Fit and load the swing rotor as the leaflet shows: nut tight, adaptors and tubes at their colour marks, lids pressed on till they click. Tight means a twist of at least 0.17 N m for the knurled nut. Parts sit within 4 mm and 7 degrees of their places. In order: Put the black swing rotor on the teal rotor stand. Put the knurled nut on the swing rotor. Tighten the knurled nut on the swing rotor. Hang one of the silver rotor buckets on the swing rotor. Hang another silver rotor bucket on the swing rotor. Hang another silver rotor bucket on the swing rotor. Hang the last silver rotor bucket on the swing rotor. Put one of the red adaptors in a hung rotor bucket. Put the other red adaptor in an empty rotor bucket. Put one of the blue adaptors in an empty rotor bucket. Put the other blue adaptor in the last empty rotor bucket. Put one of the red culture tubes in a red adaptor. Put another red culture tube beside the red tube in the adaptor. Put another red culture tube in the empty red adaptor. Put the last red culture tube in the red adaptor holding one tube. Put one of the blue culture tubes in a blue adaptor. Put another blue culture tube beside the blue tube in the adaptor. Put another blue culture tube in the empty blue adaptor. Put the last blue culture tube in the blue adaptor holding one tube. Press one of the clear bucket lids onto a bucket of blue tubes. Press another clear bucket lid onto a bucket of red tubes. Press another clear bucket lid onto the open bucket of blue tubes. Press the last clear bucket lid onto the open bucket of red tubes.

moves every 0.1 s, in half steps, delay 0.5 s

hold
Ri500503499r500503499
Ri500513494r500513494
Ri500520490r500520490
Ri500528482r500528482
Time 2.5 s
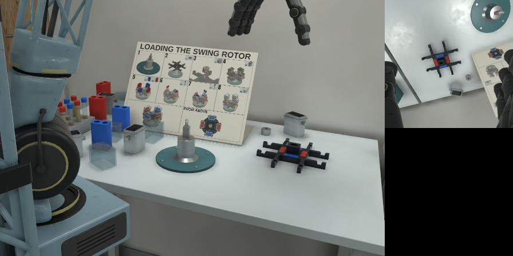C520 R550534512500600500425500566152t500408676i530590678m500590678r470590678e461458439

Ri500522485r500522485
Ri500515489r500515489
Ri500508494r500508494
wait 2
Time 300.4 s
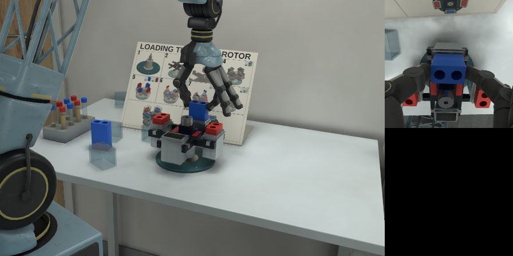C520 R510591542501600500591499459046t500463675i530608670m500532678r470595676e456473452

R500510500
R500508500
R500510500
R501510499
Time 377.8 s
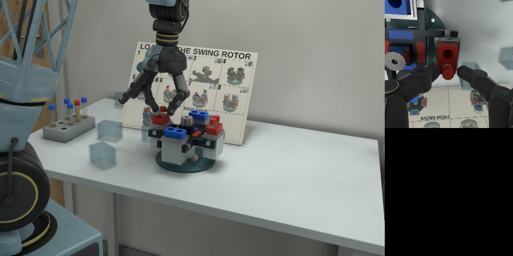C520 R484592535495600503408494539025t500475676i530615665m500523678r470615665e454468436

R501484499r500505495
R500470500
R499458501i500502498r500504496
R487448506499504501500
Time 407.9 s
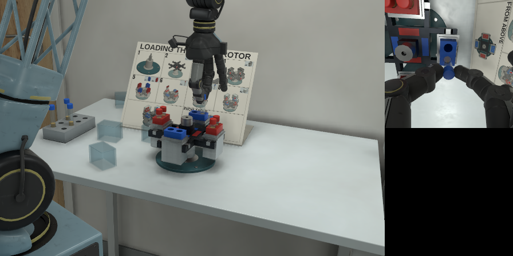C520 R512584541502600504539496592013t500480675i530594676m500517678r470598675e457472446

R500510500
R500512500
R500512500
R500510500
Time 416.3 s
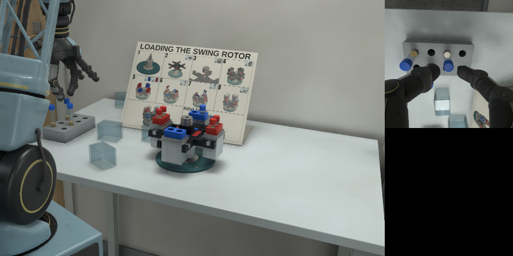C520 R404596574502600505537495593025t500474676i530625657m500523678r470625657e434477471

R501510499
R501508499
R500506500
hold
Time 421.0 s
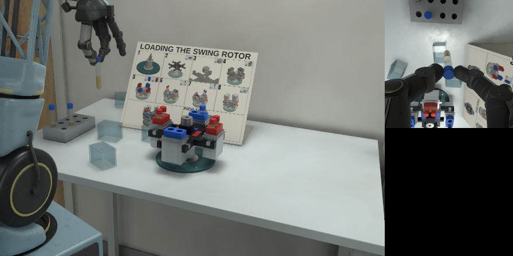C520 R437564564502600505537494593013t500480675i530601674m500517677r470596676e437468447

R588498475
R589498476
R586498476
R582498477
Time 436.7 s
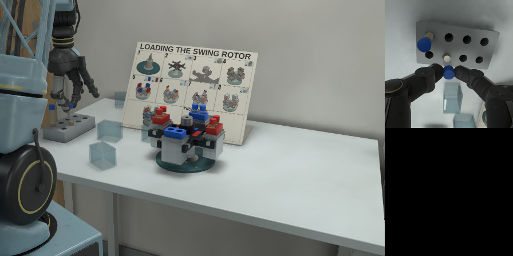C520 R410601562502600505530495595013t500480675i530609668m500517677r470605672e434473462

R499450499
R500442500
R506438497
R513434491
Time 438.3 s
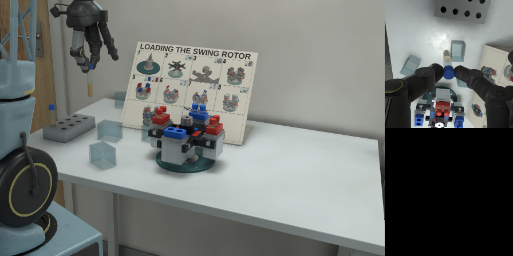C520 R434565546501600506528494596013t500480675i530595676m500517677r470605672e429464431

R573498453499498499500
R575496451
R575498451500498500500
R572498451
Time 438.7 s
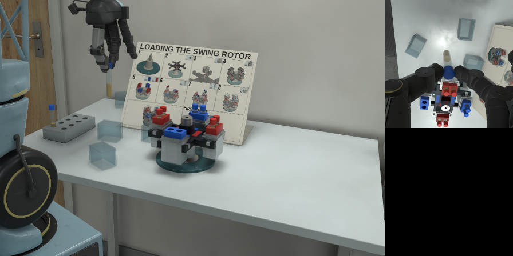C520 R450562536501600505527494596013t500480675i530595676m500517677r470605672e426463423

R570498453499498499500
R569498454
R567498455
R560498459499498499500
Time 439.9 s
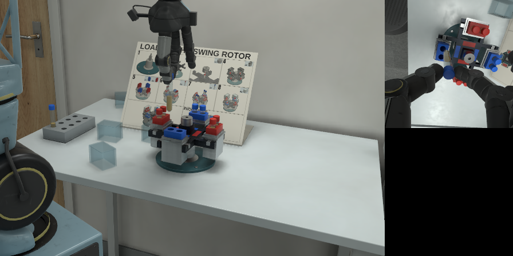C520 R492562508501600505524494597013t500480675i530595676m500517677r470605672e424462415

R503520497
R501514499
R501506499
R501502499
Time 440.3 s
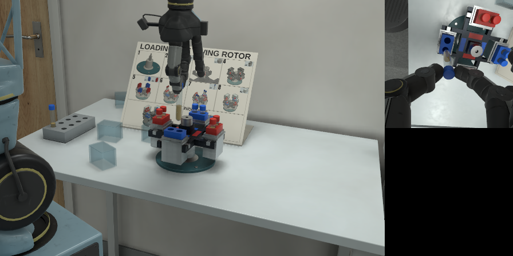C520 R496568505501600505524495597013t500480675i530595676m500517677r470605672e426462416

hold
hold
hold
R500502500
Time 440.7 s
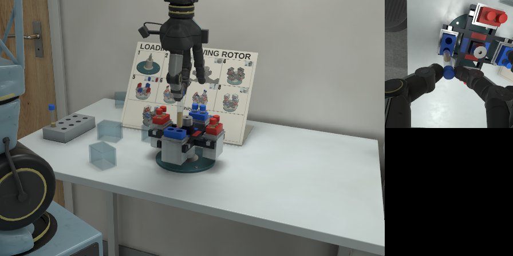C520 R497571504501600505524495597013t500480675i530595676m500517677r470605672e427462417

R499504501
R499508501
R499510501501498499500
R499510501
R499508499
R499510499
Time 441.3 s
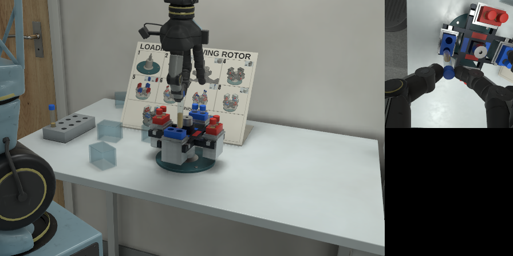C520 R497572504501600505524495597013t500480675i530595676m500517677r470605672e427462417

R500512500
R500514500
R501512499
R501510499
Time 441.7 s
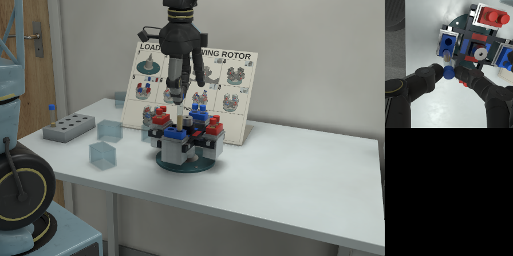C520 R496574505502600506523494597013t500480675i530595676m500517677r470605672e427462417

R500510500
R500512500
R500512500
R500512500
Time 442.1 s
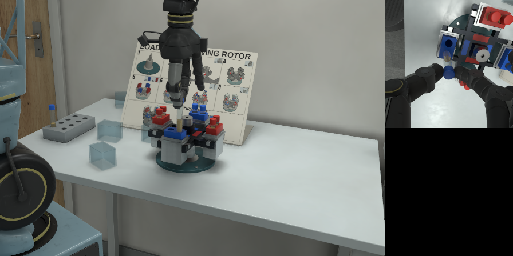C520 R496576504502600506523494597013t500480675i530595676m500517677r470605672e428463418

R500512500
R499512499
R500512500
R500510500
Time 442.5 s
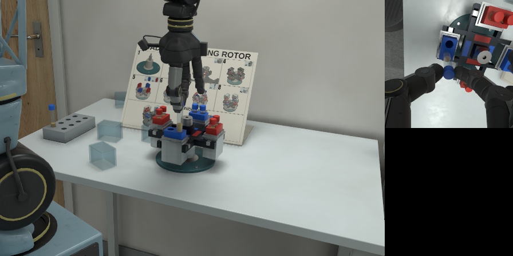C520 R496579504502600506523494597013t500480675i530595676m500517677r470605672e429463418

R500510500
R500510500
R500512500
R500512500
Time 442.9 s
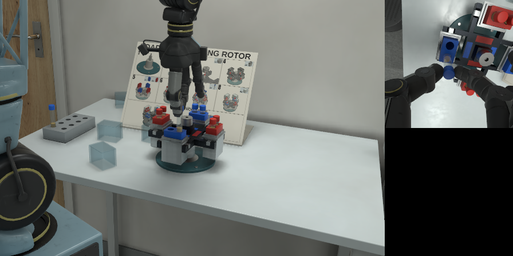C520 R496582504502600506523494597013t500480675i530595676m500517677r470605672e429463419

R500510500
R500510500
R500510500
R500512500
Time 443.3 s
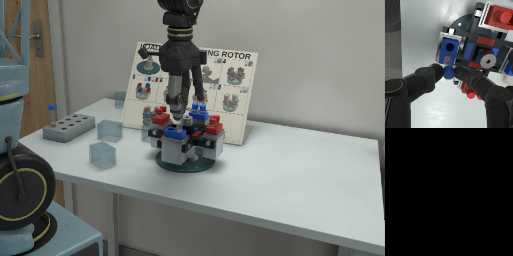C520 R496584504502600506523494597013t500480675i530595676m500517677r470605672e430463420

R500512500
R500510500
R500510500
R500512500
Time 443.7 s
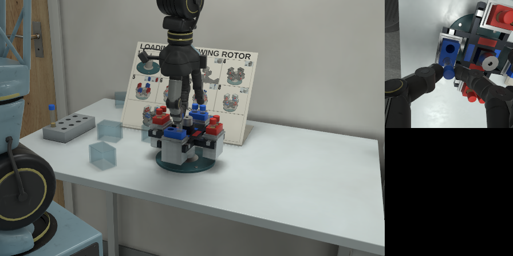C520 R496586504502600506523494597013t500480675i530595676m500517677r470605672e431463421

R500512500
R500512500
R500510500
R500508500
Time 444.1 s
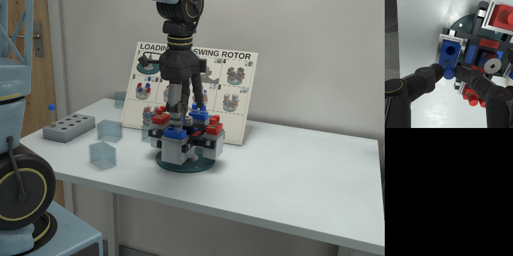C520 R496589504502600506523494597013t500480675i530595676m500517677r470605672e432463422

R500506500
R499506499
hold
R500500500
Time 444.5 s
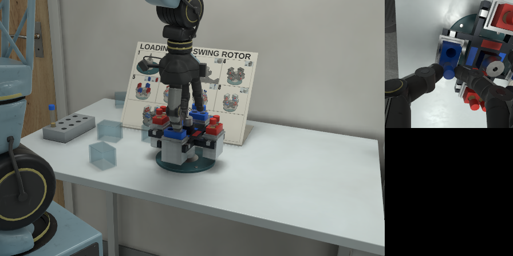C520 R496591505502600506523494597013t500480675i530595676m500517677r470605672e433463423

hold
hold
R500500500
hold
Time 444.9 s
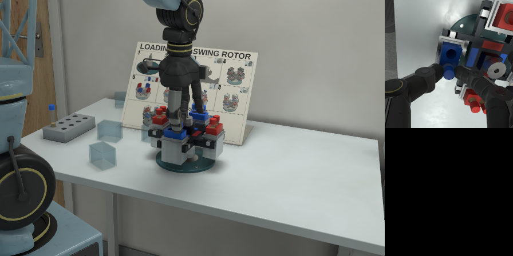C520 R496592504502600506523494597013t500481675i530595676m500517677r470605672e433463423

hold
Rt500504499m500496499r500501499
Rt500501500m500499500r500501500
Rt500499500m500501500
Rr500502499
Rt500499500m500501500
Rt500498500r500499501
Rt500496500i500502499m500503500r500501500
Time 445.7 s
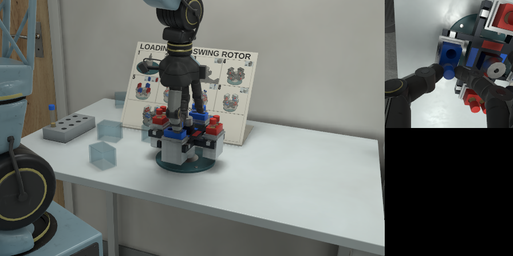C520 R496592505502600506523494597013t500480675i530595676m500517678r470604673e433463423

Rt500496500
Rt500498500i500507497r500505497
Rt500499500i500517490m500502500r500512492
Rt500499500i500517490r500512491
Ri500516490r500513490
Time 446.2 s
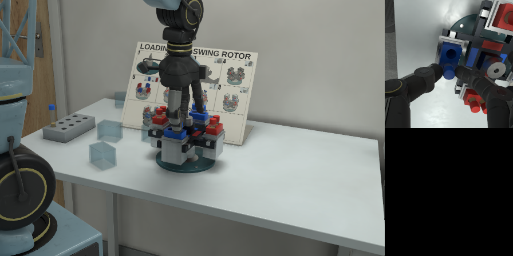C520 R496592505502600506523494597017t500478675i530595676m500519678r470605672e433463423

Ri500514489m500501500r500509492
Ri500510492r500507494
Ri500507494
Rr500505496
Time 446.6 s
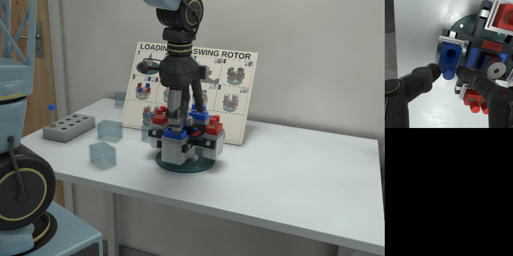C520 R496592505502600506523494597023t500476675i530606671m500522678r470612667e433463423

Ri500502498
R500496500r500503497
R499490499r500501499
R499480499
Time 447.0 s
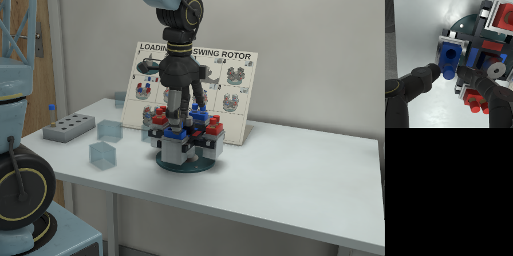C520 R496592505502600506523494597025t500475676i530622659m500523678r470621661e433463423

R499470499
R496460501
R488450508
R471454518500502500500
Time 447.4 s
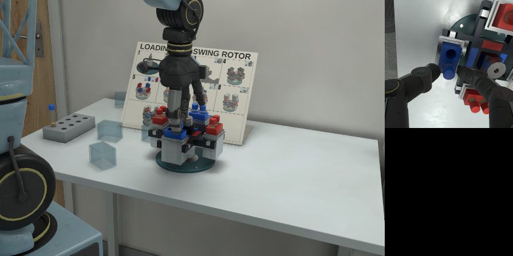C520 R496592505502600506523494597025t500475676i530624657m500523678r470625657e433463423

R445474528
R427492539499502501500
R420500543499502501500
R421502544500502500500
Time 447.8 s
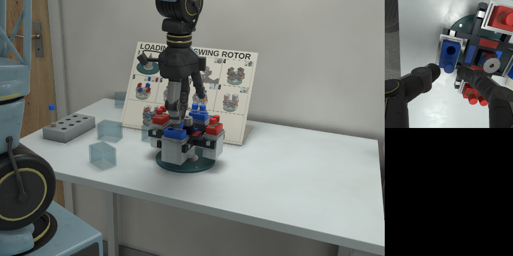C520 R496584505502600506523494597025t500475676i530624657m500523678r470625657e429463419

R421502541500502500500
R420504543501502501500
R421504544501502501500
R420502543501502501500
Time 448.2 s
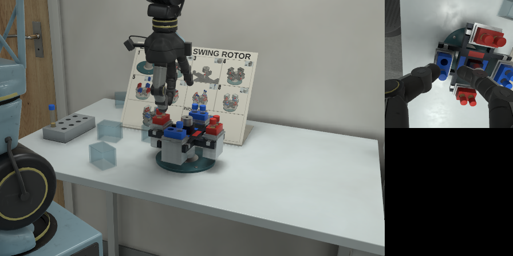C520 R483579511502600506525494597025t500475676i530624657m500523678r470625657e426462418

R420504543501502501500
R420504543500504503500
R420504543
R420502543
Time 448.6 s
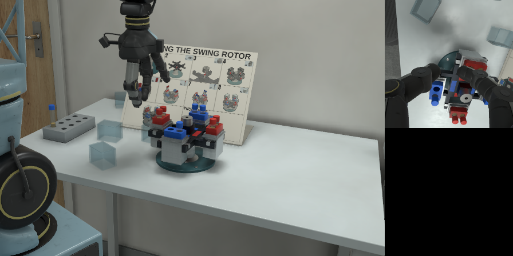C520 R466580521502600505526494596025t500475676i530624657m500523678r470625657e426463420

R421502541501502501500
R423504543
R421502544500502500500
R420502543500502500500
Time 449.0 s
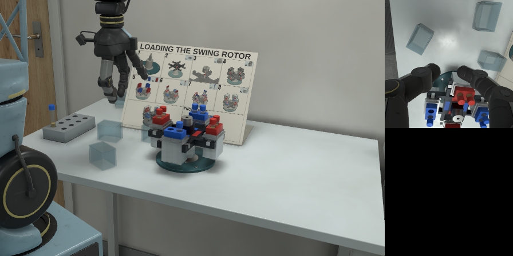C520 R448581530502600505529495596025t500475676i530624657m500523678r470625657e427463424

R417504542501502501500
R420504540501502501500
R426506537
R433510536501502501500
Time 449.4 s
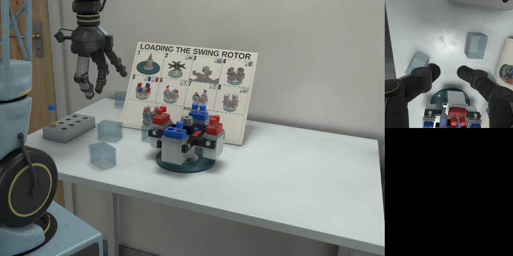C520 R431581539502600505530495595025t500475676i530624657m500523678r470625657e428464432

R439518531
R451526526
R464530519
R475530514501502501500
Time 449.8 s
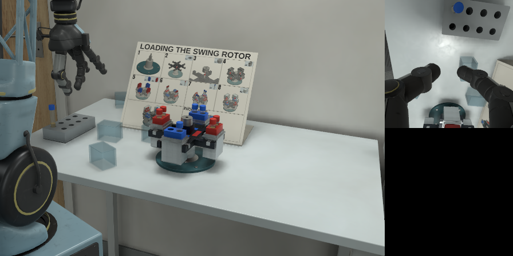C520 R414582548502600505532495595025t500475676i530624657m500523678r470625657e429466442

R481528509
R484522506e509508522
R490516504
R497510503
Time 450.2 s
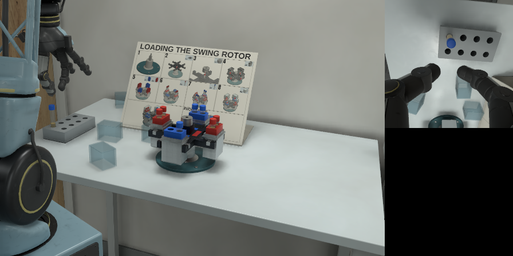C520 R402587555502600505533495594025t500475676i530624657m500523678r470625657e429469451

R497504500
hold
hold
hold
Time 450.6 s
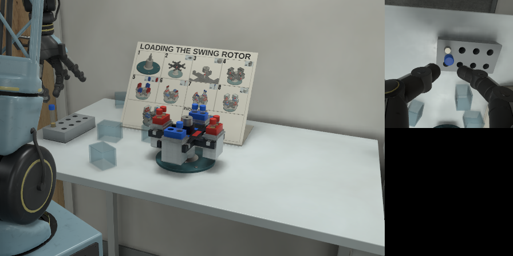C520 R398592557502600505533495594025t500475676i530624657m500523678r470625657e430470456

R500500500
R500504500
R500506500
R499508501
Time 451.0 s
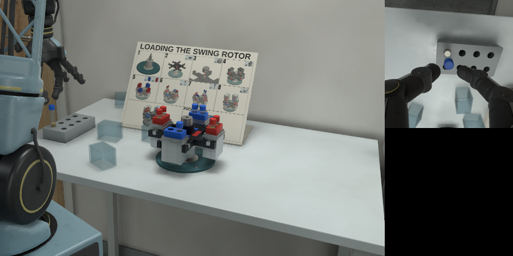C520 R397593557502600505533495594025t500475676i530624657m500523678r470625657e430471457

R499510501
R500512500
R501512499
R500512500
R500512500
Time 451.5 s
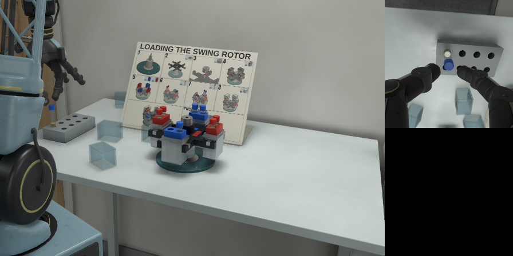C520 R397594557502600505533495594025t500475676i530624657m500523678r470625657e430471457

R503512500
R503510500
R501510501
R500508500
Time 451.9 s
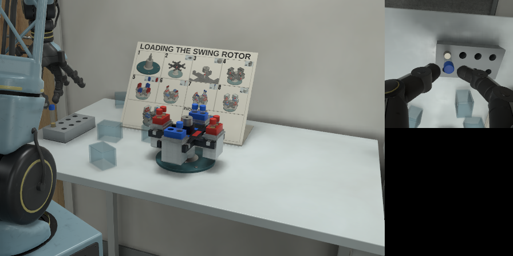C520 R397597557502600505534495594025t500475676i530624657m500523678r470625657e430471459

R501506499
R501504499
R500502500
hold
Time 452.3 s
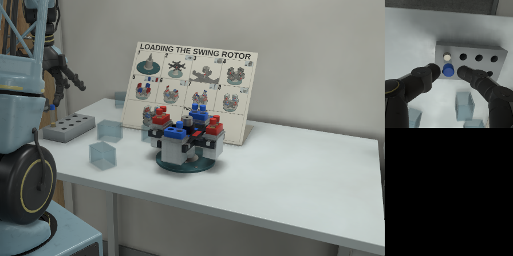C520 R397599558501600505533495594025t500475676i530624657m500523678r470625657e431472460

hold
hold
Rt500504500m500496500
hold
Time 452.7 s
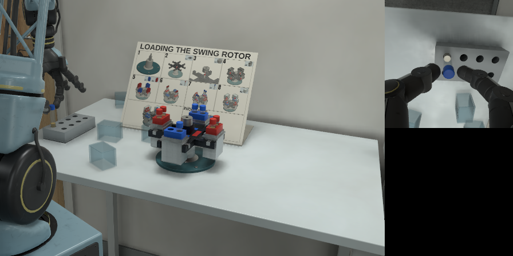C520 R397601557502600505533495594025t500475676i530624657m500523678r470625657e431472461

Rt500504500m500496500
Rt500504500m500496500
Rt500504500m500496500
Rt500500501m500499500
Rt500502499i500498502m500495498r500497502
Rt500505498i500493506m500491496r500493506
Rm500491496r500493506
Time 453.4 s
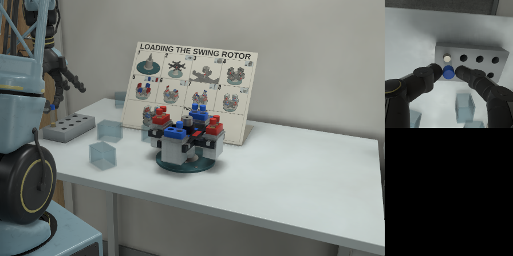C520 R397600557502600505533495594017t500478675i530624657m500519678r470625657e431472461

Rt500507498i500492506m500490497r500492506
Ri500492506m500491497r500492506
Ri500492506r500492506
Rt500506498i500492505r500492505
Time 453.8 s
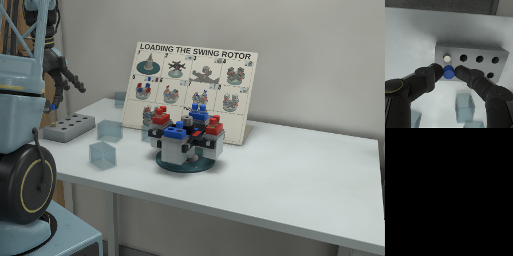C520 R397600557502600505533495594014t500480676i530623659m500517678r470622659e431472461

R500496500i500492505r500492505
R501490499i500492505r500492505
R501482499i500492505r500492505
R500474500i500492505r500492505
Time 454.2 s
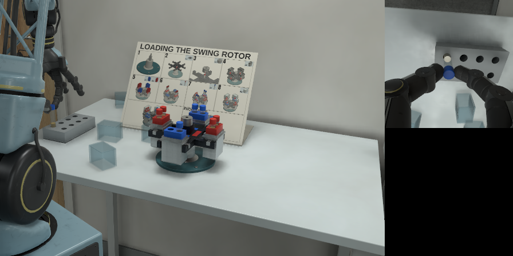C520 R397601557502600505533495594013t500481676i530613666m500517677r470613666e431472461

R497464500
R499456499
R500448500
R500442500
